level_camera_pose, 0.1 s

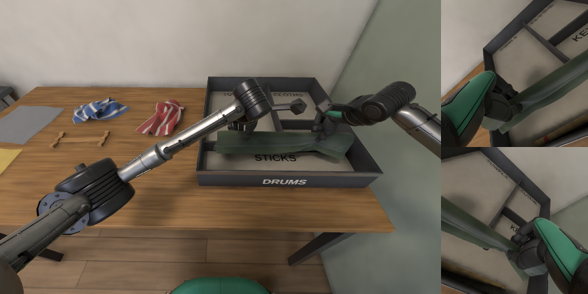R 302 386 393, 0 100 0, 1 0 100, 2, tips 15 37 123, 21 54 125, 4 54 124, -12 57 121, -27 55 109. L 76 384 395, 0 100 0, -1 0 -100, 0, tips 16 -35 124, 22 -50 126, 4 -47 124, -12 -51 121, -28 -51 110. Base. Head 0 43. Camera 534, 0 74 67, 100 0 0
R575597348500600500501500600002t500500500i500500500m500500500r500500500l500500500 L519596349500600500499500400000t500500500i500500500m500500500r500500500l500500500 B500500500 E500500

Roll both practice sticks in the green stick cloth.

R575589348500600500501500600000t501506498i500496498r500499501l500499500 L519589349500600500499500400000t500488497i499507498m500500499r500501500l500503500
